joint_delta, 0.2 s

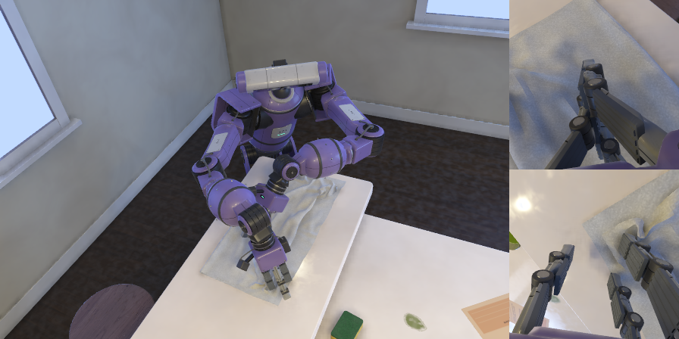R joints 111 61 -58 51 -92 87 106, 807 -285 36, 29 15 -95, -96 2 -29, 51. L joints 119 29 -68 88 -99 57 17, 584 -304 37, 23 -63 -74, -94 -34 0, 0. Torso joints 414. Camera 1471 -482 1111, -73 18 -66, 32 94 -10

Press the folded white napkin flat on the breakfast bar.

R498500500501500499500500 L499499499499500500500500
